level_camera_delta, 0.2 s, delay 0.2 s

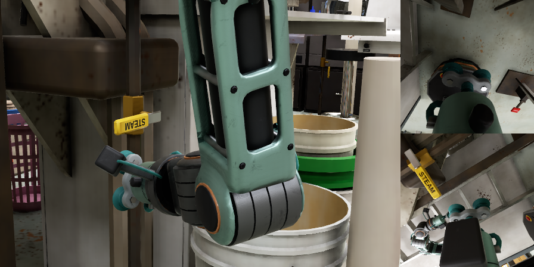R -96 205 654, -58 21 78, -4 96 -29, 40. L -360 79 733, 0 100 0, 88 0 -47, 40. Camera 747, 0 21 98, 100 -2 0

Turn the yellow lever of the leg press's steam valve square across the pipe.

R497499484500499500500 L500500500
